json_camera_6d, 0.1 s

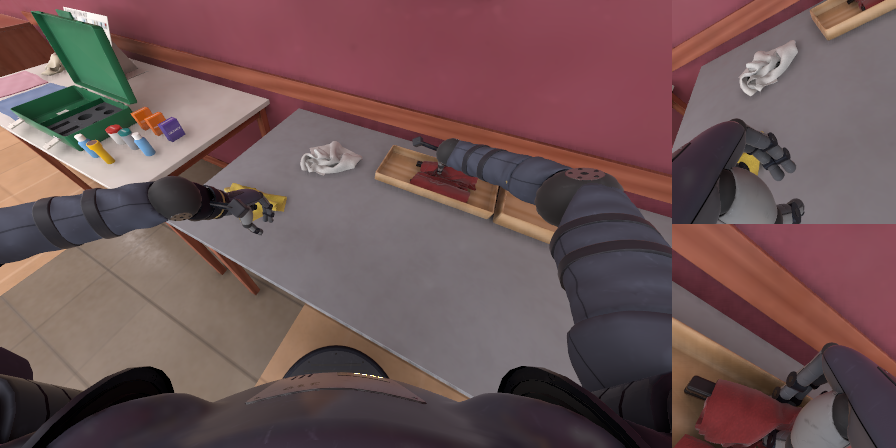R 390 -212 819, 16 38 91, 56 -80 23, 16, tips 14 22 125, 24 52 126, 6 52 127, -10 43 56, -22 42 51. L -186 0 574, 17 62 77, -31 77 -56, 25, tips 15 -27 124, 23 -67 125, 6 -67 125, -10 -40 66, -21 -39 60. Base. Head 0 54. Camera 584, 0 -58 -81
{"right": {"position": [0.390, -0.212, 0.819], "rotation": [-0.816, -0.469, 0.338, 0.555, -0.798, 0.234], "gripper": 0.016, "thumb": [0.014, 0.022, 0.125], "index": [0.024, 0.052, 0.126], "middle": [0.006, 0.052, 0.127], "ring": [-0.010, 0.043, 0.056], "little": [-0.022, 0.042, 0.051]}, "left": {"position": [-0.186, 0.000, 0.574], "rotation": [0.936, 0.147, -0.321, -0.312, 0.771, -0.556], "gripper": 0.025, "thumb": [0.015, -0.027, 0.124], "index": [0.023, -0.067, 0.125], "middle": [0.006, -0.067, 0.125], "ring": [-0.010, -0.040, 0.066], "little": [-0.021, -0.039, 0.060]}, "base": [0.000, 0.000, 0.000], "head": [-0.001, 0.950]}

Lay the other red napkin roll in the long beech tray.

{"right": {"position": [0.390, -0.212, 0.819], "rotation": [-0.816, -0.470, 0.336, 0.557, -0.793, 0.245], "gripper": 0.001, "thumb": [0.017, 0.043, 0.120], "index": [0.022, 0.042, 0.122], "middle": [0.005, 0.043, 0.122], "ring": [-0.010, 0.043, 0.056], "little": [-0.021, 0.042, 0.052]}, "left": {"position": [-0.186, 0.000, 0.574], "rotation": [0.936, 0.147, -0.321, -0.312, 0.771, -0.556], "gripper": 0.026, "thumb": [0.015, -0.027, 0.124], "index": [0.023, -0.067, 0.125], "middle": [0.007, -0.067, 0.126], "ring": [-0.010, -0.041, 0.066], "little": [-0.021, -0.039, 0.059]}, "base": [0.000, 0.000, 0.000], "head": [-0.001, 0.949]}
